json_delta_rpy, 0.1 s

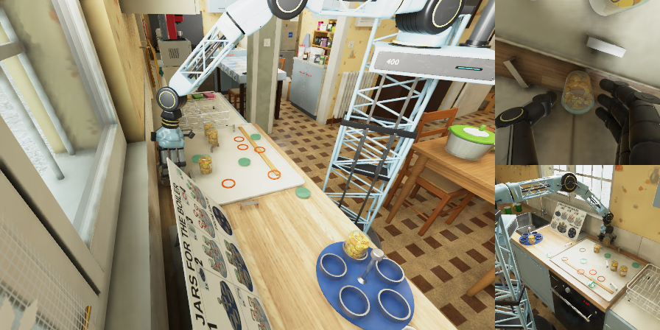R 601 -742 69, 22 -12 -97, 48 88 0, 73, tips 0 -50 176, 30 47 178, 0 47 178, -30 47 178. Camera 1113 -154 589, -75 -34 -57, -43 90 2

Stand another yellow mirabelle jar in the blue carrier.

{"arm": {"grip": 0.41, "thumb": {"thumb_x": 0.0, "thumb_y": 3.6, "thumb_z": 0.0}, "index": {"index_x": 0.0, "index_y": -3.6, "index_z": 0.0}, "middle": {"middle_x": 0.0, "middle_y": -3.6, "middle_z": 0.0}, "ring": {"ring_x": 0.0, "ring_y": -3.6, "ring_z": 0.0}}}
